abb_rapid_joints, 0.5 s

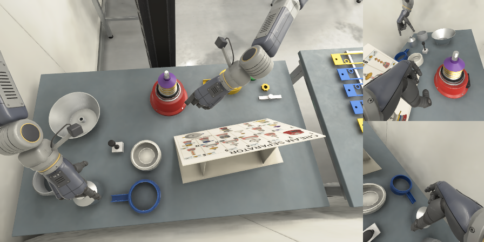R joints 70 73 -110 66 98 -30 -18, 545 -409 173, -2 9 -100, 99 16 0, 69, tips 15 -11 124, 15 103 125, 6 44 74, -10 40 66, -21 39 60. L joints 40 50 -97 84 87 -55 -26, 384 -2 173, -35 -13 -93, -36 93 0, 26, tips 16 -18 107, 16 -76 107, 6 -44 74, -10 -40 66, -22 -39 59. Torso joints 744. Base. Camera 655 -171 791, -30 13 -94, 34 94 2
T_ROB_R: MoveAbsJ [69.5,72.9,-110.2,66.4,98.4,-29.9,-17.7], vmax, fine, tool0;
T_ROB_R: g_MoveTo 68.7;
T_ROB_R: Set_thumb [15.2,-10.5,123.5];
T_ROB_R: Set_index [15.1,102.8,124.6];
T_ROB_R: Set_middle [6.4,43.6,74.2];
T_ROB_R: Set_ring [-9.8,40.3,65.9];
T_ROB_R: Set_little [-21.0,38.8,59.6];
T_ROB_L: MoveAbsJ [40.0,50.2,-96.5,84.1,86.5,-54.9,-26.2], vmax, fine, tool0;
T_ROB_L: g_MoveTo 26.3;
T_ROB_L: Set_thumb [16.0,-18.4,106.7];
T_ROB_L: Set_index [16.4,-75.7,107.4];
T_ROB_L: Set_middle [6.2,-43.8,74.1];
T_ROB_L: Set_ring [-9.7,-40.3,66.0];
T_ROB_L: Set_little [-21.5,-39.2,59.4];
Set_torso [744.2];
Set_base [0.0,0.0,0.0];

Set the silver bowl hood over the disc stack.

T_ROB_R: MoveAbsJ [65.3,66.7,-99.9,47.1,106.7,-37.3,-45.2], vmax, fine, tool0;
T_ROB_R: g_MoveTo 44.8;
T_ROB_R: Set_thumb [15.3,7.1,124.5];
T_ROB_R: Set_index [15.2,86.9,125.6];
T_ROB_R: Set_middle [6.4,43.8,73.7];
T_ROB_R: Set_ring [-9.8,40.3,65.5];
T_ROB_R: Set_little [-21.6,38.7,59.7];
T_ROB_L: MoveAbsJ [40.0,50.1,-96.5,84.1,86.6,-54.9,-26.3], vmax, fine, tool0;
T_ROB_L: g_MoveTo 26.9;
T_ROB_L: Set_thumb [15.9,-18.3,106.8];
T_ROB_L: Set_index [16.5,-75.7,107.4];
T_ROB_L: Set_middle [6.2,-43.9,73.5];
T_ROB_L: Set_ring [-9.8,-40.4,65.4];
T_ROB_L: Set_little [-20.8,-38.7,59.5];
Set_base [0.1,-0.1,0.0];
